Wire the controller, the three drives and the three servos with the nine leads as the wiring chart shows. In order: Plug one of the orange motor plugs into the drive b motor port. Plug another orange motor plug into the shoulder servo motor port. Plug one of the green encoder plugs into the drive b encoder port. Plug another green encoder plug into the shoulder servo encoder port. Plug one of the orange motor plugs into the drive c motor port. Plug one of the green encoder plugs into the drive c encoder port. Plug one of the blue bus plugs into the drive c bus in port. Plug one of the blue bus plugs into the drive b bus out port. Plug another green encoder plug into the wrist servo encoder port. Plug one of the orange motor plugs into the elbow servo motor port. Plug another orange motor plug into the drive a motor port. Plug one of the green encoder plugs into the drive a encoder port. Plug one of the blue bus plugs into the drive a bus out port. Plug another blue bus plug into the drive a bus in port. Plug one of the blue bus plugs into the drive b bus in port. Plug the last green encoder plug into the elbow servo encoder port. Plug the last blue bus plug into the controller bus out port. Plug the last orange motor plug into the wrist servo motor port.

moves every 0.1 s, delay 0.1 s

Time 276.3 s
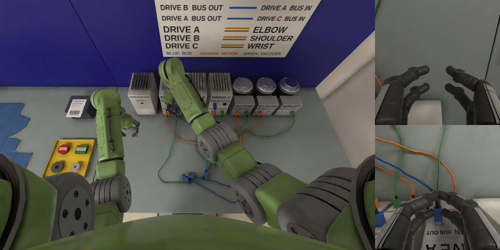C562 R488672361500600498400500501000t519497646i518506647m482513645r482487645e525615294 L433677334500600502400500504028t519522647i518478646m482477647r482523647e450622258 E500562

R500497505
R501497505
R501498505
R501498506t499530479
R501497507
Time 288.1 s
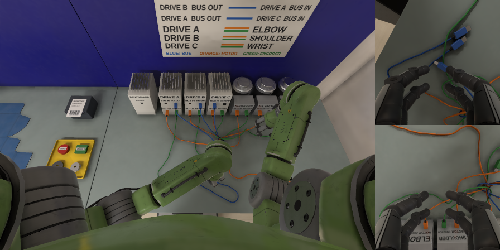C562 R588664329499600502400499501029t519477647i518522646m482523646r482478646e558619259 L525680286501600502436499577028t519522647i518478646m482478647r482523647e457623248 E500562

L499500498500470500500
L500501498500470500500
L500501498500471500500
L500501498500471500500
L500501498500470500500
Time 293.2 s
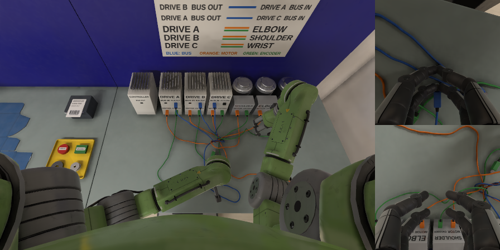C562 R584664330498600502400498495029t519477647i518522646m482522646r482478646e557619259 L526696280499600502402500481000t519503646i518494647m482492646r482509646e457624247 E500562

R460497509499477504500 L488471513499506509500
R460497507499474504500 L484474519498510514500
R462497505499473504500 L483479522498513518500
R464498503498472505500 L483483523499514520500
R468498502498474504500 L486488518500512517500
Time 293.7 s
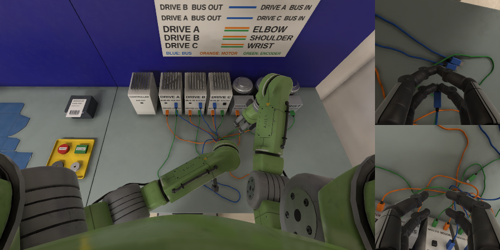C562 R564663334492600498413492451029t519477647i518522646m482522646r482478646e555616261 L518683289478597501403478497000t519503646i518494647m482492646r482509646e463618251 E500562

R480498500499484503500 L493493509500507510500
hold
hold
hold
L499500499
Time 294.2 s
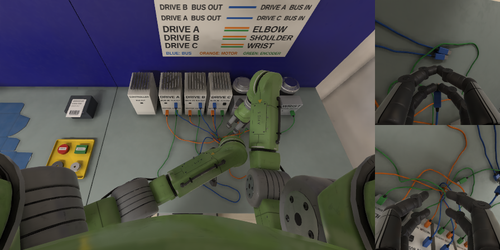C562 R557662334489599494425488435029t519477647i518522646m482522646r482478646e554614262 L515681293466594504406466506000t519503646i518494647m482492646r482509646e469616254 E500562

hold
L494498507500503500500
L483494521499511500500
L474493531499516501500
L472493532501517503500
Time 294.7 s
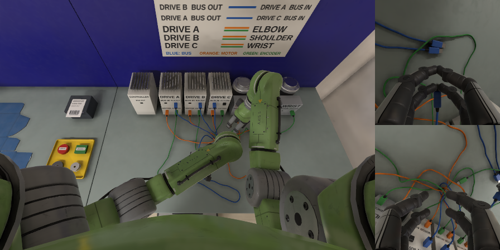C562 R557663334489599494425488436029t519477647i518522646m482522646r482478646e553614263 L510679299466594506407466516000t519503646i518494647m482492646r482509646e467617254 E500562

L474495529503517507500
L477497525505517511500
L480498522506516513500
L482499518507514514500
L484500515508513514500
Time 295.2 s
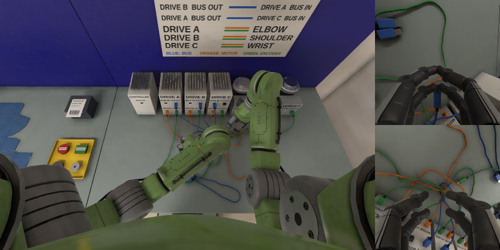C562 R557662334489599494424488436029t519477647i518522646m482522646r482478646e554614262 L497677314455587523423450540000t519503646i518494647m482492646r482509646e464622254 E500562

L486501512509512513500
L488501509510510512500
L490501507510508512500
R493499499500497500500 L493502504510507512500
R481499500499491501500 L496502502510505512500
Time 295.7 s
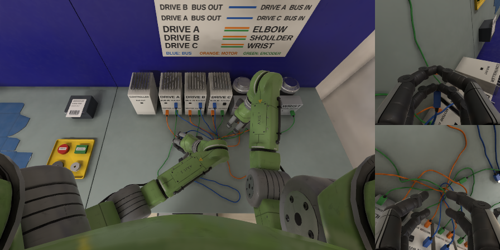C562 R556662334489599494425488435029t519477647i518522646m482522646r482478646e554614263 L491677321443569545446427542000t519503646i518494647m482492646r482509646e462627251 E500562

R470498501498484501500 L498502501510503512500
R463497502497477502500 L499501500510501511500
R461497502497473503500 L499501499510500511500
R463497502496471503500 L499501498510500511500
R465497502496471502500 L500501498508500509500
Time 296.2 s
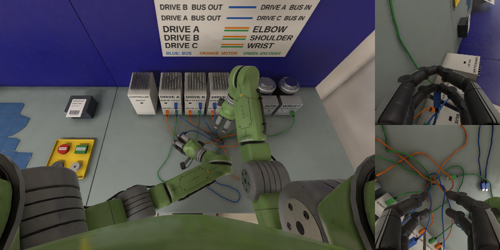C562 R539662335491598485455482412029t519477647i518522646m482522646r482478646e550611267 L489678322432545558465411529000t519503646i518494647m482492646r482509646e465630252 E500562

R467497502496470502500e488491518 L500500499504500505500
R467498501496470502500
R467498501496470501500 Le498504499
R467497501496470500500
R467497501496471499500
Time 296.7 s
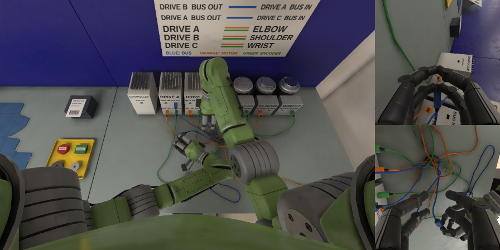C562 R521660336501596473510473404029t519477647i518522646m482522646r482478646e543604277 L489677322429537560472407524000t519503646i518494647m482492646r482509646e467631252 E500562

R466498501496471499500
R465498501496471499500e475492516 Le500499500
R463498500497472499500e472496515 Le500498500
R460499501497472498500
R462500500498476498500
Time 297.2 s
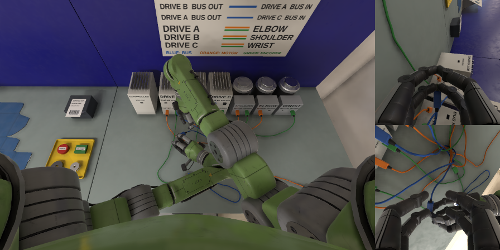C562 R502660337520594471557465426029t519477647i518522646m482522646r482478646e530598287 L490677322429537560471407524000t519503646i518494647m482492646r482509646e468631252 E500562

R471501500499485499500
R483502500500492500500
R494501499
hold
hold
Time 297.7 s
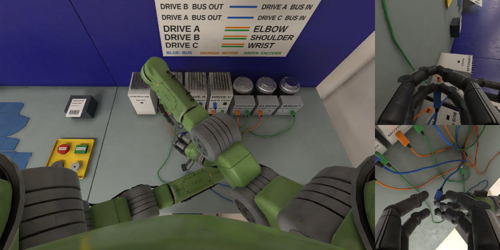C562 R492660337528593474571462440029t519477647i518522646m482522646r482478646e519595291 L490677322429538560471407524000t519503646i518494647m482492646r482509646e468631252 E500562

hold
hold
hold
R501500500
hold
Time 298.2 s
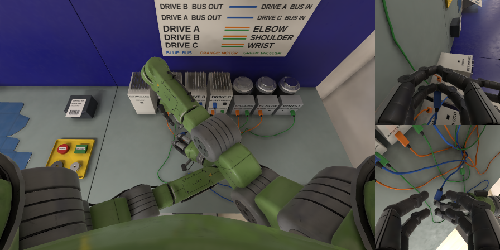C562 R492660337527593474571463440029t519477647i518522646m482522646r482478646e520595290 L490677322429538560471407524000t519503646i518494647m482492646r482509646e468631252 E500562

hold
hold
R506504498502504499500 Le501494501
R512510496503510498500
R514516495504514497500
R514519494504514496500
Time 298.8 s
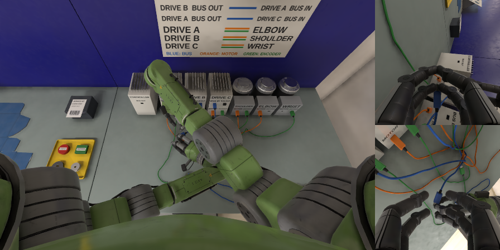C562 R495664337527593475566463434029t519477647i518522646m482522646r482478646e522599289 L490678322429537560471407524000t519503646i518494647m482492646r482509646e468630252 E500562

R511519494503509497500
R508518494
R505515494
R504512495
R503509497
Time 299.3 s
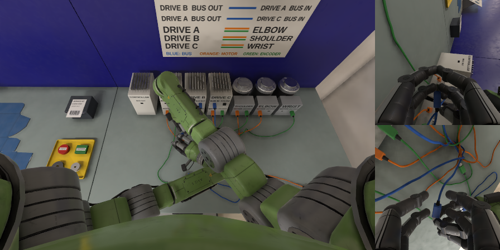C562 R500673335527593474554464424029t519477647i518522646m482522646r482478646e525607286 L490678322429537560471407524000t519503646i518494647m482492646r482509646e468630252 E500562

R502506498
hold
hold
hold
Rt500505500i500495500m500495500r500505500
hold
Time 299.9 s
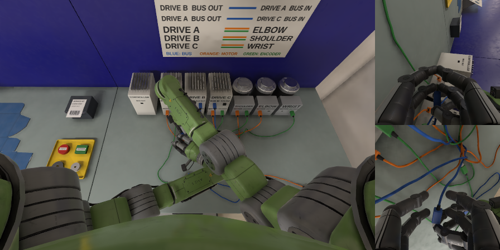C562 R501677334527593475554464424029t519478647i518522646m482522646r482478646e526609285 L490678322429537560471407524000t519503646i518494647m482492646r482509646e468630252 E500562

Rt500505500
Rt500505500i500495500m500495500r500505500
Rt500505500i500495500m500495500r500505500
Rt500505500i500495500
Rt500505500i500495500m500495500r500499500
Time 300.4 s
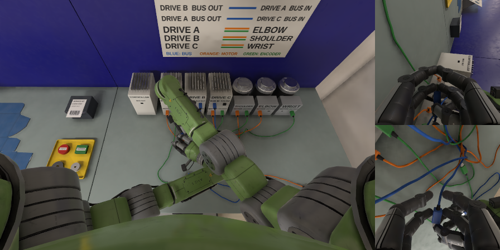C562 R501677334527593475554464424014t519486647i518516647m482515647r482484647e525609285 L490678322429537560471407524000t519503646i518494647m482492646r482509646e468630252 E500562

Rt500505500i500494500m500500499
Rt500505500i500494500m500501500
Rt500505500i500494500m500501500r500501500
Rt500505500i500493499
Rt500505500i500492499
Rt500506500i500492499
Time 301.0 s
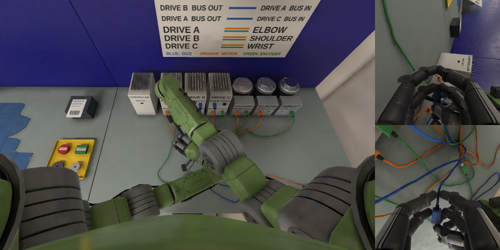C562 R501677334527593475554464424001t519493647i518510648m482515647r482482647e526609285 L490678322429537560471407524000t519503646i518494647m482492646r482509646e468630252 E500562

Rt500507497i500488495m500491497r500510497
Rt500521488i500470482m500473487r500529486
Rt500532478i500455467m500459474r500543473
Rt500535475i500452461m500456469r500546468
Rt500532477i500455464
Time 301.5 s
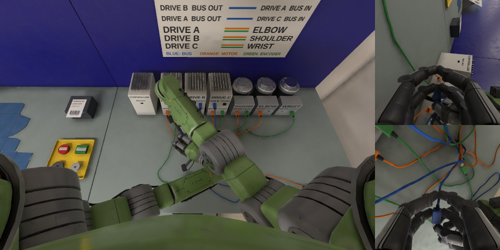C562 R501677334527593475554464424000t518497646i518507647m482512646r482485646e525609285 L490678322429537560471407524000t519503646i518494647m482492646r482509646e468630252 E500562

hold
hold
Lt500472481i500541469m500539473r500460472
Lt500490492i500521486m500520488r500479487
Lt500511499i500494497m500496499r500503498
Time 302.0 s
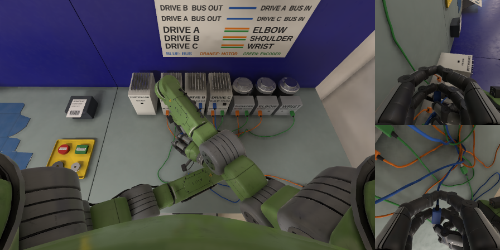C562 R501677334527593475554464424000t519498646i518507647m482511646r482485646e526609285 L490678322429537560471407524000t519503646i518494647m482492646r482509646e468630252 E500562

Lt500518500i500484500m500486501r500513500
Rr500545469 Li500483501m500484501r500514500
Lm500486501r500514501
Lm500495501r500506501
Lr500501500
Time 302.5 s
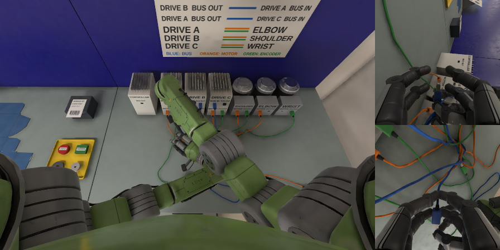C562 R501677334527593475554464424000t519498646i518507647m482511646r482485646e526609285 L490678322429538560471407524026t519521646i518479646m482477646r482523646e468630252 E500562

L494499495499500498500r500498500
L484499489497500496500m500501500r500498500
L478499491496498495500
L477498501496493495500
R500495500 L478498508496490495500
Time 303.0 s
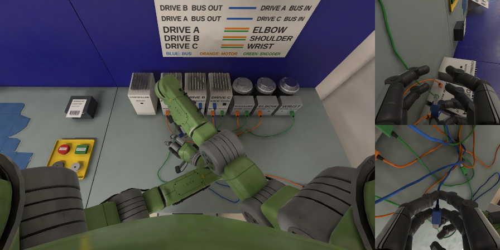C562 R501677334527593475554464424000t519498646i518507647m482511646r482485646e526609285 L483678319431545557465410528027t519522646i518478646m482477647r482523646e461630249 E500562

R501488504 L478499510496489495500
R501482507 L479498511497489495500
R501480507 L479498510497489495500
R500480506 L475500511495487489500
R499481506 L467503513492484480500
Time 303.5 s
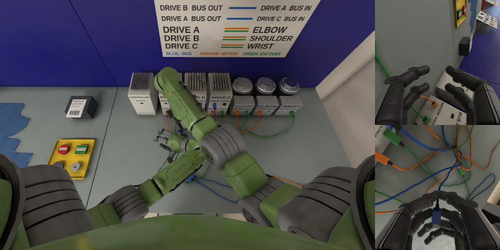C562 R501669337527593475555464424000t519498646i518507647m482511646r482485646e525605287 L470678325426556537450417525027t519522646i518478646m482477647r482522646e460629251 E500562

R499485505 L463505515491482474500
R500492502 L461506516492481471500
L461507516494481470500
L461507515496481470500
L463502509498487475500
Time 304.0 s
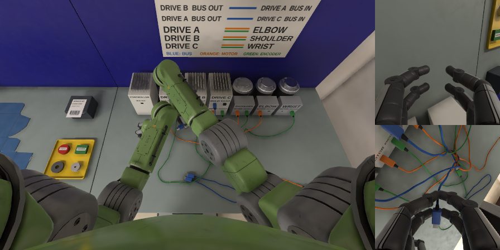C562 R501664339527593475554464424000t519498646i518507647m482511646r482485646e525600289 L452683332454588507413453513028t519522646i518478646m482477647r482522646e456626254 E500562

L466494500499497482500
L469487494500505486500
L470486492501508488500
L470487492500508489500
L470488493499507489500
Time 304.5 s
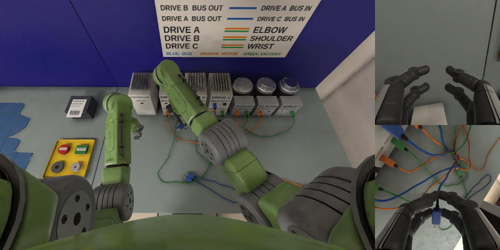C562 R501664339527593475554464424000t519498646i518506647m482511646r482485646e525600289 L433679332490599503401490511028t519522646i518478646m482477647r482522646e452624254 E500562

L477490495499506491500
L489495498
L498498499
hold
hold
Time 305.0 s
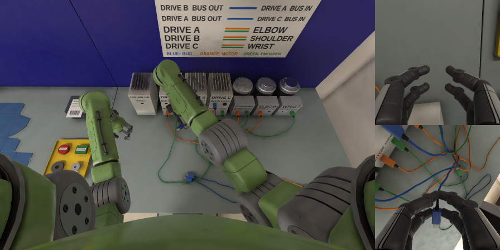C562 R501664339527593475554464424000t519498646i518507647m482511646r482485646e525600289 L426676331501600502402501518028t519522646i518478646m482477647r482522646e450622256 E500562

hold
hold
R501499499 L502500499
hold
hold
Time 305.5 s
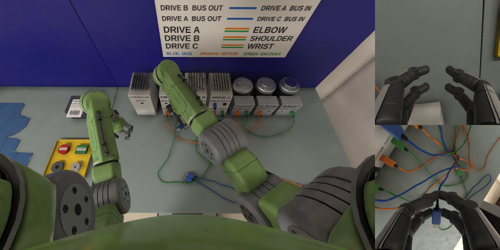C562 R501664339527593475554464424000t519498646i518507647m482511646r482485646e525600289 L426676331501600502402500518028t519522646i518478646m482477647r482522646e450622256 E500562

hold
hold
hold
hold
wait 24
R497499498501508501500
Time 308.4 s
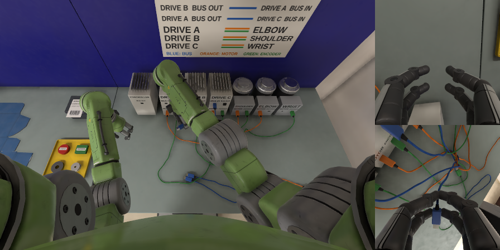C562 R501664339527593475554464424000t518498646i518506647m482511646r482485646e525600289 L426676331501600502402500518028t519522646i518478646m482477647r482522646e450622256 E500562

R492499498502517502500
R490499499503524503500
R489498499505528503500e506509499
R490499498505530503500e507508496 Le500499501
R491499499505531503500e508507494
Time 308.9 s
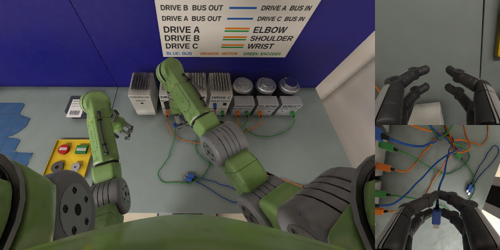C562 R496664338515595472528469409000t518498646i518506647m482511646r482485646e526603289 L426676331501600502402500518028t519522646i518478646m482477647r482522646e450622256 E500562

R492499499505531502500
R492500499506531501500e504508496 Le500504501
R492501500506531500500
R492501500506531500500
R492501501506531500500
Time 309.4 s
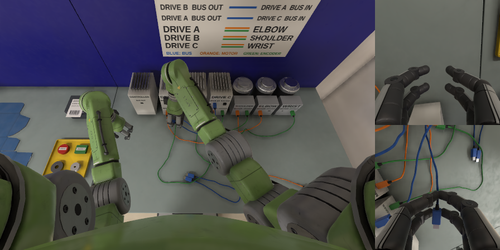C562 R490664339496598480467480408000t518498646i518506647m482511646r482485646e530608285 L426676331501600502402500518028t519522646i518478646m482477647r482522646e450622256 E500562

R492501501505531499500
R492501501505531498500
R491501501505531497500
R491502502504531497500
R491503502504531496500
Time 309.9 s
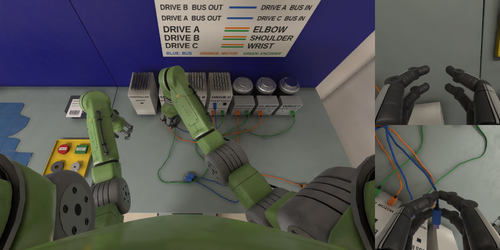C562 R485665340493600494421490440000t518498646i518506647m482511646r482485646e530617280 L426676331501600502402500518028t519522646i518478646m482477647r482522646e449622256 E500562

R489503503504531495500
R488502503503530496500
R489501503502524497500
R492502502502517498500
R496501501501509499500 L501499499
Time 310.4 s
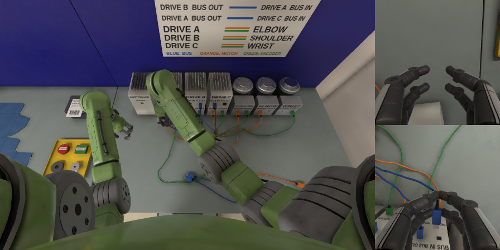C562 R479667343499600501401499487000t518498646i518506647m482511646r482485646e525620281 L426676331501600502402500518028t519522646i518478646m482477647r482522646e450622256 E500562

hold
hold
hold
hold
hold
hold
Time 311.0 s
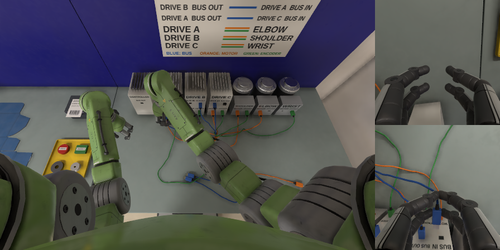C562 R479667343500600502400500492000t518498646i518506647m482511646r482485646e524620281 L426676331501600502402500518028t519522646i518478646m482477647r482522646e450622256 E500562

hold
R493495498499502499500
R486493500498504499500
R488505516498504499500
R494518532
R499517530499501501500
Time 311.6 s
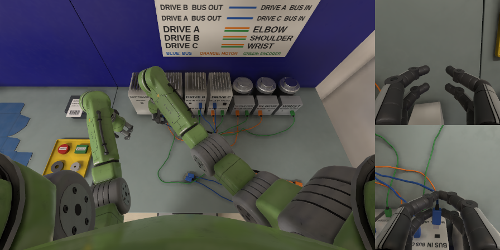C562 R474668348502600499400502496000t518498646i518506647m482511646r482485646e520617286 L426676331500600503402500518028t519522646i518478646m482477647r482522646e450622257 E500562

R501510519500501501500
R502504508
hold
hold
hold
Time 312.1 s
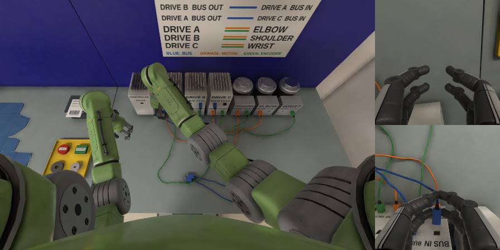C562 R474673355502600498400502497000t518498646i518506647m482511646r482485646e518614293 L426676330501600502402500518028t519522646i518478646m482477647r482522646e450622256 E500562

hold
R500500501
R500500504
R501500507
R501500507
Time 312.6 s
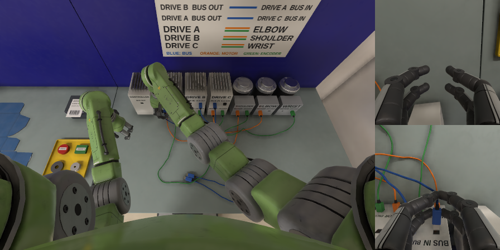C562 R474673356502600498400502497000t518498646i518506647m482511646r482485646e518614293 L426676331501600502402500518028t519522646i518478646m482477647r482522646e450622256 E500562

R501501506
R501502505
R501501504
R501498503
R501495503
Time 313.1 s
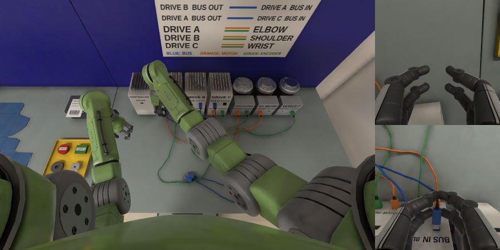C562 R474674360502600498400502497000t518498646i518506647m482511646r482485646e517612297 L426676331501600502402500518028t519522646i518478646m482477647r482522646e450622256 E500562

R501495503
R501496504
R501496505
R501497505
R501497506
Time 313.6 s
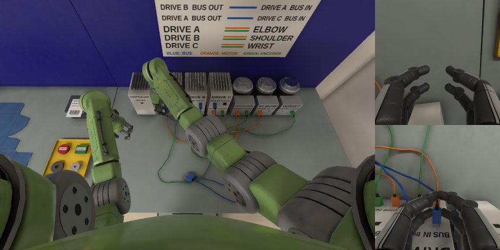C562 R474673362502600498400502497000t518498646i518506647m482511646r482485646e516611298 L426676331501600502402500518028t519522646i518478646m482477647r482522646e450622256 E500562

R501497506
R501496506
R501496507
R501496508
R501496509
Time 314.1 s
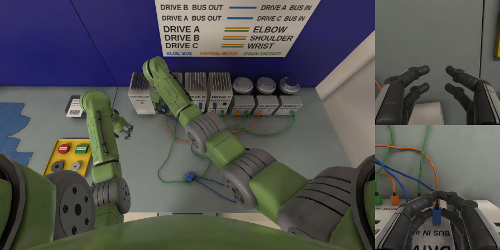C562 R474673363502600497400502497000t518498646i518506647m482511646r482486646e516609301 L426676331501600503402500518028t519522646i518478646m482477647r482522646e450622257 E500562

R501497507
R501496505
R501496502
R501496498
hold
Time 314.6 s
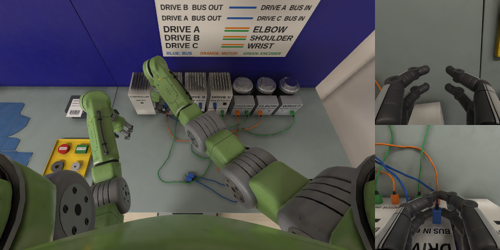C562 R474673364502600498400502497000t518498646i518506647m482512646r482486646e516609301 L426676331501600502402500518028t519522646i518478646m482477647r482522646e450622257 E500562

R500497498
hold
hold
R501499498500500500500
hold
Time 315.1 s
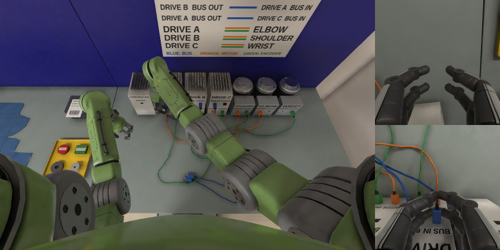C562 R474673363502600498400502497000t518498646i518506647m482512646r482486646e516610299 L426676330501600502402500518028t519522646i518478646m482477647r482522646e450622256 E500562

hold
hold
hold
R501499498500500500500
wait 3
Rt500526482i500461471m500462475r500540474
Rt500507493i500482488m500481490r500522489
Rt500487500i500507498m500503499r500500499
